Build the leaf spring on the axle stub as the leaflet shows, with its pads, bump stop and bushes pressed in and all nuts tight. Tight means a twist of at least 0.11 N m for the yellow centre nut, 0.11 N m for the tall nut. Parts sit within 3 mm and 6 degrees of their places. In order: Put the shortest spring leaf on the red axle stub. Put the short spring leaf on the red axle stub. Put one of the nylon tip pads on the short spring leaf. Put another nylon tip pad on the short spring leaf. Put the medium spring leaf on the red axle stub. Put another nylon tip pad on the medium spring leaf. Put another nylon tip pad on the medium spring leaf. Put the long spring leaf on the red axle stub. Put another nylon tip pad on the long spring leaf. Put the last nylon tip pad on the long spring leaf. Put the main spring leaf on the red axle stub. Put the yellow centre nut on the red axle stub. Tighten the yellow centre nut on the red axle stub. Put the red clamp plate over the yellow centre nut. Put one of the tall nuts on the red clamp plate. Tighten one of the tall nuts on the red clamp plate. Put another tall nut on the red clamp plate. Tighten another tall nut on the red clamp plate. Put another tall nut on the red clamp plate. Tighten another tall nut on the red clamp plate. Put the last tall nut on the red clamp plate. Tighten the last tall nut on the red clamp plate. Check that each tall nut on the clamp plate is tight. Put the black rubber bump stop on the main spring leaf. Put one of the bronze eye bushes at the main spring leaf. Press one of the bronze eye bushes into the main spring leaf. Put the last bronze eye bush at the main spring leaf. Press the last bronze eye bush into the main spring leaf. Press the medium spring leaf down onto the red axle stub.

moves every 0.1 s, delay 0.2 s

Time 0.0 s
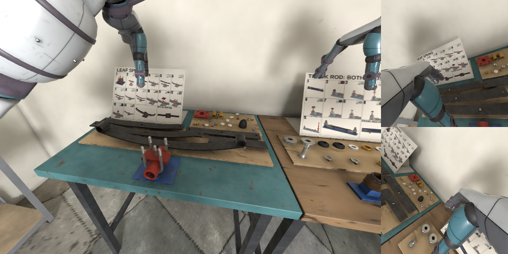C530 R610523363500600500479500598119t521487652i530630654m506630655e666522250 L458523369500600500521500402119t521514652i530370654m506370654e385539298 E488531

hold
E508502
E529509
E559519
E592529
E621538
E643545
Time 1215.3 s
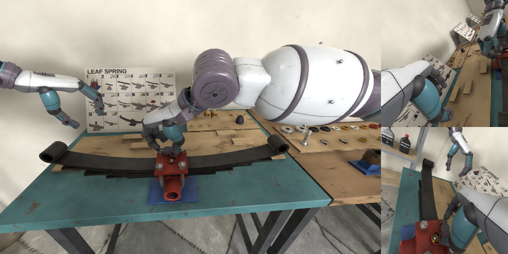C531 R475568331494600503415493552002t524541632i527573635m509554587e616526309 L412552356519597518431526432057t521481653i530403655m506404655e329521232 E496531

Rt503507497i501493497m500500498
R501503500500501499500
hold
Rt503509496i501492496m500500499
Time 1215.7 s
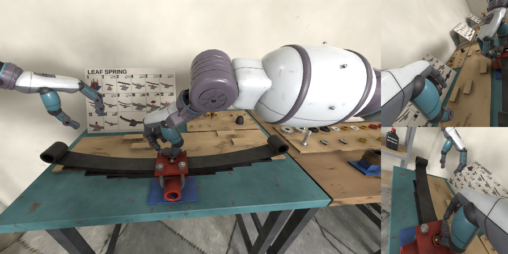C531 R476568331494600504421493561003t524541633i527573635m509555586e615525310 L412552356519596518431526432057t521481653i530403655m506404655e329521232 E496531

hold
hold
Rt503511496i501490496m500500499
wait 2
Rt504512495i502489495m500500498
hold
Rt504513494i502488494
hold
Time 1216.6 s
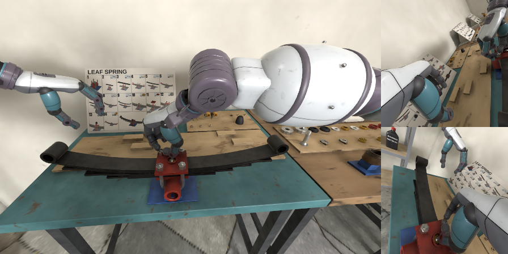C531 R476568331494600504421493561002t523541633i527573635m509555583e615525310 L412552356519596518431526432057t521481653i530403655m506404655e329521232 E496531

Rt504514493i502487493m500501499
Rt504512494i502488494
Rt502505498i501495498m500500499
Rt500499500i500500501m500499501
Ri500501500
Rt500499500
Rt500498500i500502500
Rt500497500i499503500
Rt500494500i499507500m500500502
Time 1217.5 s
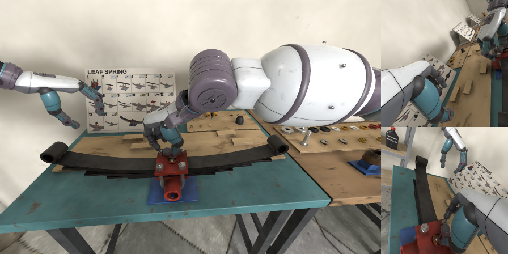C531 R476568331495600504421493561004t523540633i527574635m509554582e615525310 L412552356519596518431526432057t521481653i530403655m506404655e329521232 E496531

Rt501496500i499507500m500500506
Rm499500507
Ri500501500m499500507
Ri500499500
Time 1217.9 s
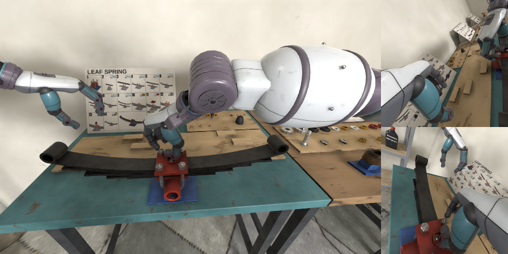C531 R476569331495600504421493561012t524535633i526582635m509554586e615525310 L412552356519597518431526432057t521481653i530403655m506404655e329521232 E496531

Rm500500503
hold
hold
hold
hold
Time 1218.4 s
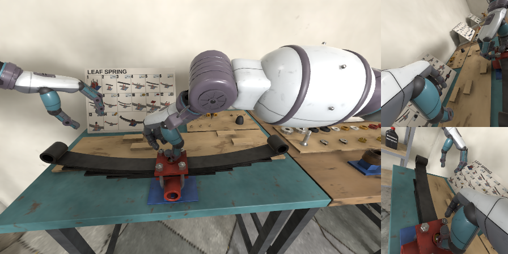C531 R476569331495600504421493561012t524535633i526582635m508554593e615525310 L412552356519597518431526432057t521481653i530403655m506404655e329521232 E496531

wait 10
R499499500500493500500
R498498501500486500500
R499497502500483501500e503504498
R499496501500482501500
R500496500500482500500
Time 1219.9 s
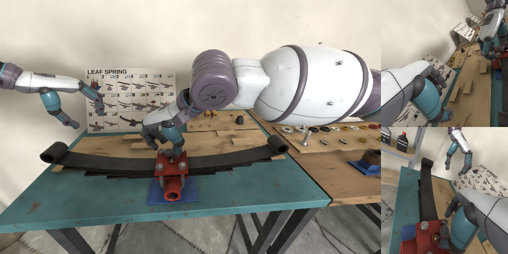C531 R475568331494600503414494550012t524535633i526582635m508554593e615526310 L412552356519596518431526432057t521481653i530403655m506404655e329521232 E496531

R500495500500483500500
R500498500500482500500e499507501
R500500500499481500500
R499500501499481500500
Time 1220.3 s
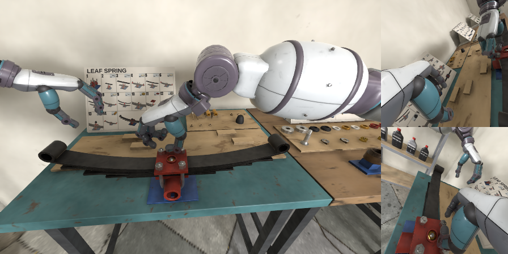C531 R475565331493600502404493527012t524535633i526582635m508554593e616527309 L412551355519597518431526432057t521481653i530403655m506404655e329521231 E496531

R499503500499481500500
R499500501500481500500
R499501500500482500500e490509507
R499501500500482500500t499500501
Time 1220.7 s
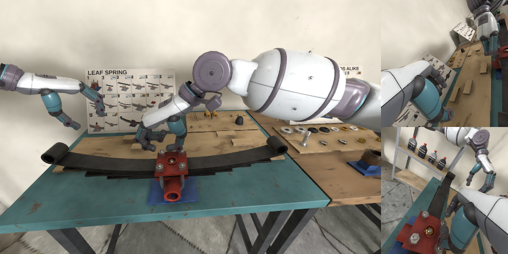C531 R475567331493600500400493499012t525535633i526582635m508554593e614534311 L412553356519597518431526432057t521481653i530403655m506404655e329521232 E496531

R499500500499481500500
R500499500499481500500
R499500500500481500500e484506509
R499501499500481499500
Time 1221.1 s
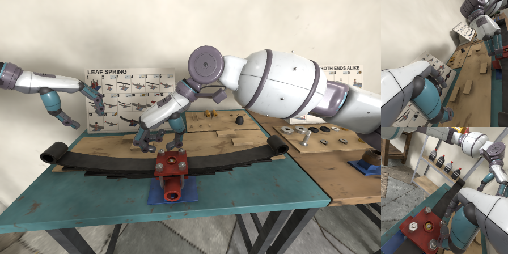C531 R474567331493600498404493472012t524535633i526582635m508554593e609538314 L412552356519597518431526432057t521481653i530403655m506404655e329521232 E496531

R499500499500482499500
R499501500500484499500
R499502500500487499500
R500503500499489499500
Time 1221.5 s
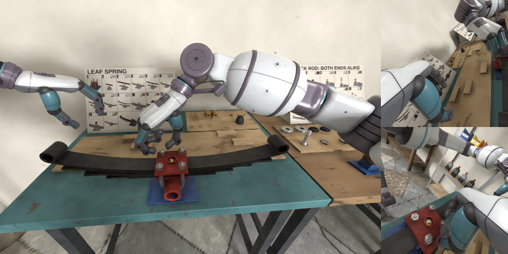C531 R474566331494600497415493447012t524535634i526582635m508554593e602540318 L412552356519597518431526432057t521481653i530403655m506404655e329521232 E496531

R500502500499489499500e488500505
R500502500500489499500
R499502500500489500500
R498504499500489500500
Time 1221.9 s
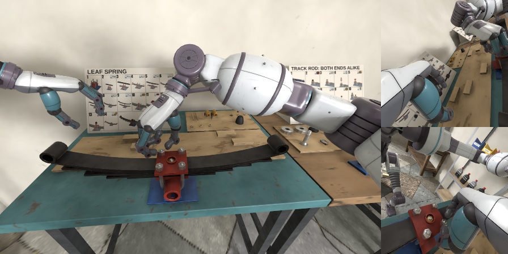C531 R474567331495600495426493433012t524535634i526582635m508554593e597542320 L412552356519597518431526432057t521481653i530403655m506404655e329521232 E496531

R499503500500490500500
R500501500500493499500
R500501500
hold
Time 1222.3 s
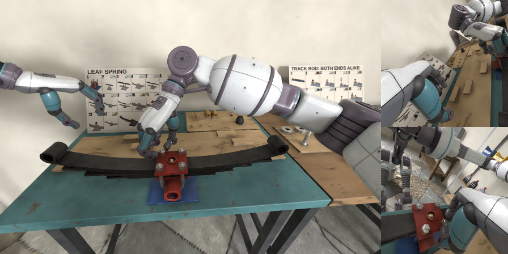C531 R474569330495600494437493423012t524535634i526582635m508554593e592544322 L412552356519597518431526432057t521481653i530403655m506404655e329521231 E496531

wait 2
Rt500503500i500496500
Rt501505500i501495500
Ri501495500
Ri500495500
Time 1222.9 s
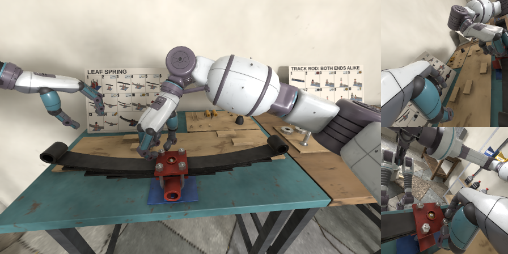C531 R474569330496600494438493422011t524535634i526581635m508554593e591544323 L412552356519597518431526432057t521481653i530403655m506404655e329521232 E496531

Rt500501500i501495500
Rt500496500i500498500
Rt500504497i501495497m500500499
Rt501511494i502489493m500500496
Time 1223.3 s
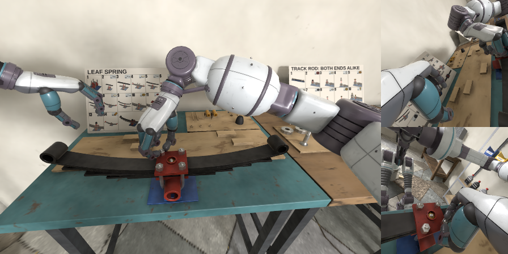C531 R474569330496600494438493422004t524539634i527575636m508554593e591544323 L412552356519597518431526432057t521481653i530403655m506404655e329521232 E496531

Rt502515493i503486492
Rt501510496i502489495m500500496
Rt501512495i502488494m500500496
Rt501513494i502487493m500500496
R500500500500502500500t502514493i503486492m500500496
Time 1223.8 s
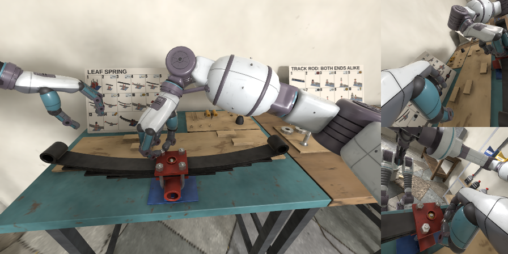C531 R474569330496600494437493422002t525541632i527573634m508554589e591544323 L412552356519597518431526432057t521481653i530403655m506404655e329521232 E496531

R500500500500507500500t502517493i503483492m500500496
R500500500500510501500m500500496e513497495
R500500501500511501500
R500500501500511500500m500501497
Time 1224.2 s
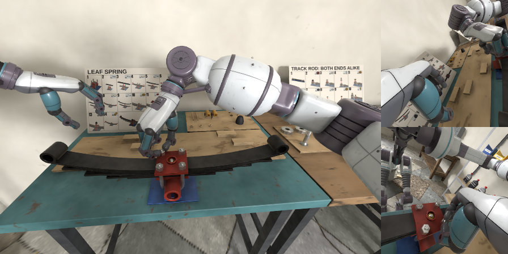C531 R474569330496600495434494425002t524541632i527573634m509554583e592543322 L412552356519596518431526432057t521481653i530403655m506404655e329521232 E496531

R500501502500512500500
R500501502500512501500
R501500502500512501500
R501501501500512500500
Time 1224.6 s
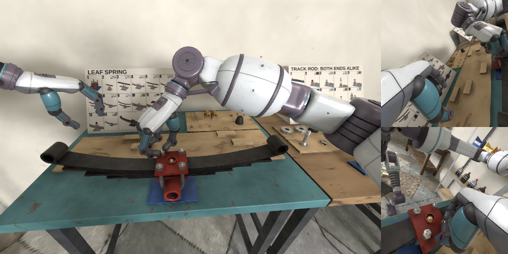C531 R474569331495600496423494437002t523541633i527572635m509555579e597542321 L412552356519596518431526432057t521481653i530403655m506404655e329521232 E496531

R501501501500512500500e512494495
R501501501500512500500
R501501501500512500500
R501501501500509501500
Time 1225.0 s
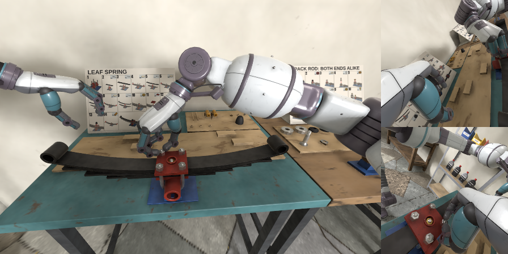C531 R474568331494600497413494451002t522541633i527573636m509555579e602541318 L412552356519596518431526432057t521481653i530403655m506404655e329521232 E496531

R501501501500505501500
Rt507517491
hold
hold
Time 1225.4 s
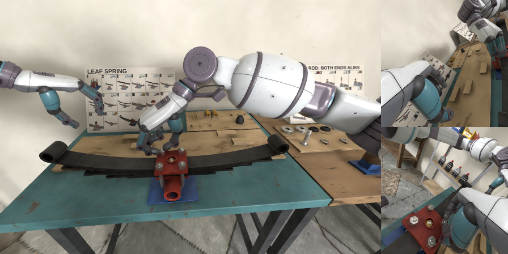C531 R474568331494600498408493462002t520541633i527573636m509555579e605539316 L412551355519596518431526432057t521481653i530403655m506404655e329521232 E496531

hold
hold
hold
hold
hold
hold
hold
hold
Rt508517491
hold
hold
hold
hold
hold
hold
hold
Rt509517491i503484490
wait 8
Rt507513493i501488493
Rt502505498i500496498
Rt500499500i501500500
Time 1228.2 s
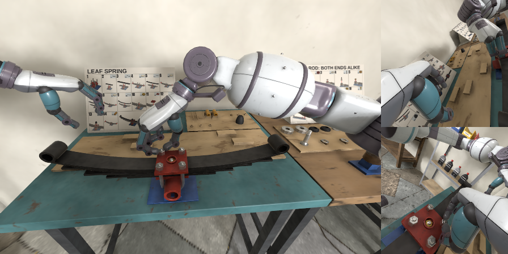C531 R474568331494600498408493462002t522541633i528573636m509555579e605539316 L412552355519596518431526432057t521481653i530403655m506404655e329521232 E496531

Ri501501500
R500501500t500498500
Ri500501500
Rt501496500i500503500
Rt501493500i499508500m500499504
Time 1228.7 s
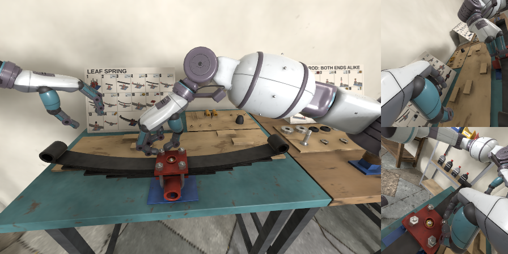C531 R474568331494600498408493462004t521540633i528574636m509555579e606539316 L412551355519597518431526432057t521481653i530403655m506404655e329521232 E496531

Rt502494500i498509499m500500507
R500500500t501498500i498505499m500500507
Rt501501500i499501500m500500508
Rt501501500m500500507
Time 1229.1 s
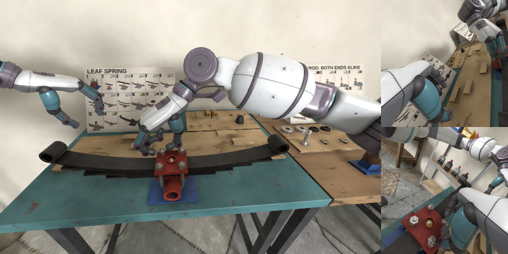C531 R474568331494600498408493462014t523533633i526583635m509555584e606539316 L412552355519597518431526432057t521481653i530403655m506404655e329521231 E496531

Ri500499500m500500505
hold
Rm500500501
hold
hold
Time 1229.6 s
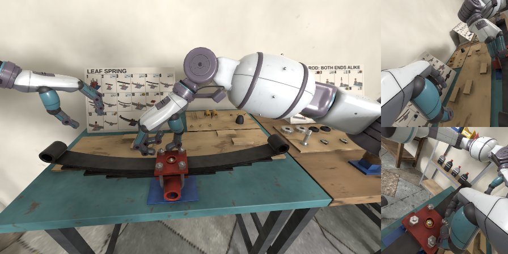C531 R474568331494600498408493462013t524534633i526582635m509555592e606539316 L412552355519597518431526432057t521481653i530403655m506404655e329521231 E496531

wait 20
R500497500
R500493500
R500487500
R501483501e498489500
R505482505500501499500
R510483510500503499500
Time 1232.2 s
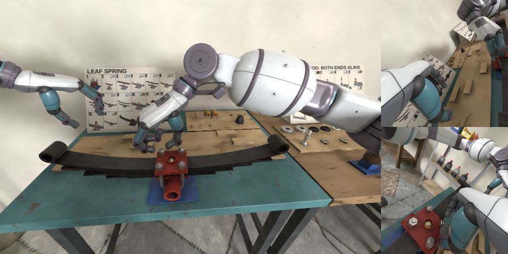C531 R474565331493600497408493462013t524534633i526582635m509555593e605538316 L412552355519597518431526432057t521481653i530403655m506404655e329521231 E496531

R516487517500505499500
R520489523500506499500
R522492523500506499500e512493493
R521493520501505498500
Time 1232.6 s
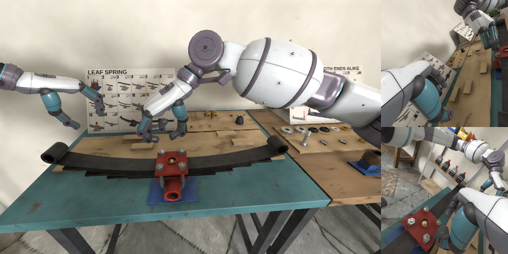C531 R478559335494600498406494466013t524534633i526582635m509555593e607535316 L412553356519596518431526432057t521481653i530403655m506404655e329521232 E496531

R518494518501504498500
R514494516501504499500
R509497510
R503499504
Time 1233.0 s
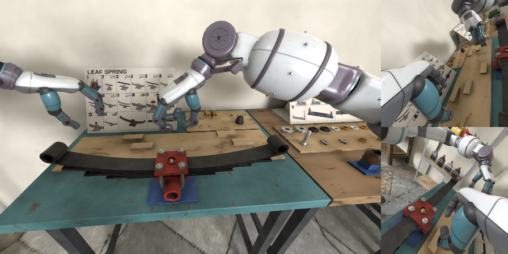C531 R487556344496600499404496473013t524534633i526582635m509555593e611533313 L412552356519596518431526432057t521481653i530403655m506404655e329521232 E496531

hold
hold
hold
hold
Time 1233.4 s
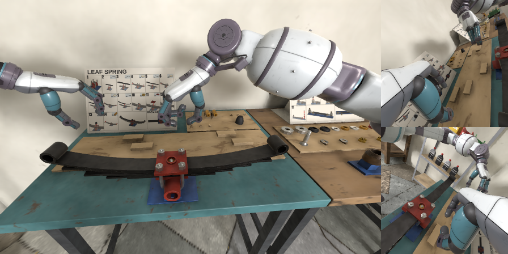C531 R489555347496600499403496475013t524534633i526582635m509555593e612532312 L412552356519597518431526432057t521481653i530403655m506404655e329521232 E496531

Rt500499501i500501502m500500501
Rt501492510i499511512m499501514
Rt501476519i501529519m498512538
Rt500463518i505540515m499546556
Rt498463509i508533506m501571545
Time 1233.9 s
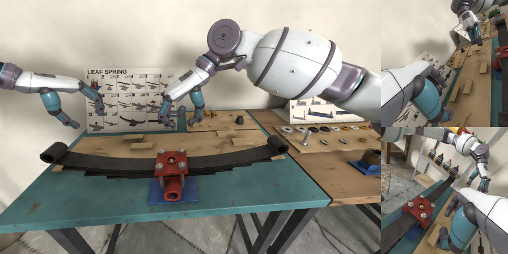C531 R489555346497600499403496475021t525530639i525589644m508554601e612532312 L412552356519597518431526432057t521481653i530403655m506404655e329521232 E496531

Rt498475501i507517500m502562522
Rt497489498i504506499m502530502
Rt498495498m501511499
hold
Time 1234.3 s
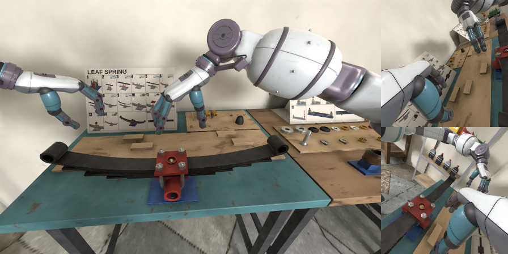C531 R489555346497600499403496475117t523489653i533629654m508624655e612532312 L412552356519597518431526432057t521481653i530403655m506404655e329521232 E496531

Rt500499500
hold
hold
hold
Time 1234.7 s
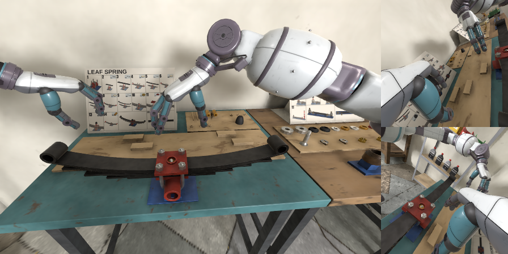C531 R489555346497600499403496475119t521486652i534630654m509630654e612532312 L412552356519597518431526432057t521481653i530403655m506404655e329521232 E496531

R508501506500501500500t500502501i500498501m500497500
R515501513t500505501i500494501m500493500
R521501520500501499500t500508501i500491500m500490500e508499495
R525502524500502499500t500510501i500490500m500489500
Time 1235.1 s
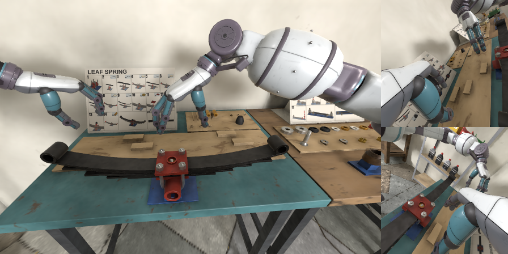C531 R491555348497600499403497476119t522487652i534628654m509628654e613533312 L412552356519596518431526432057t521481653i530403655m506404655e329521232 E496531

R529502529t499511500i500490499m500489500
R533504532500502499500t499511500i500490500m500489500
R535504533500503499500t500511500i500490500m500490500e508500494
R535503533t500511500i500490500m500489500
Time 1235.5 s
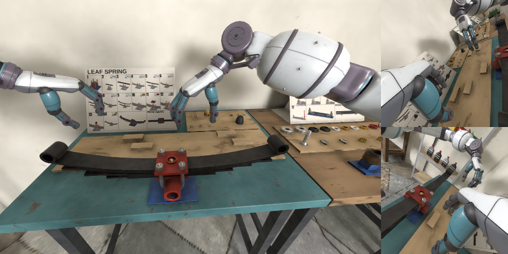C531 R502556359497600499403497478093t522500653i533614654m509614654e616533310 L412552356519596518431526432057t521481653i530403655m506404655e329521232 E496531

R534501533501502499500t500511500i500489500m500489500
R532503533500502499500t500510500i500495500m500494500
R532503533500503499500t500503500i500495500m500495500e501498500
R533504533501503498500t500502500i500495500m500496500
